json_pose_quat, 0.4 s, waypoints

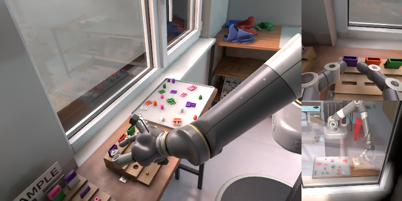R 581 360 85, 87 -5 -49, -6 -100 0, 18, tips 0 -22 176, 30 125 157, 0 20 178, -30 125 157. Camera 271 692 552, 40 -72 -56, -90 -44 -8
{"arm": {"position": [0.581, 0.360, 0.085], "rotation": [0.015, 0.862, -0.024, 0.506], "gripper": 0.018, "thumb": [0.000, -0.022, 0.176], "index": [0.030, 0.125, 0.157], "middle": [0.000, 0.020, 0.178], "ring": [-0.030, 0.125, 0.157]}}

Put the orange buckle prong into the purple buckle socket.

{"arm": {"position": [0.578, 0.356, 0.112], "rotation": [0.015, 0.866, -0.035, 0.499], "gripper": 0.019}}
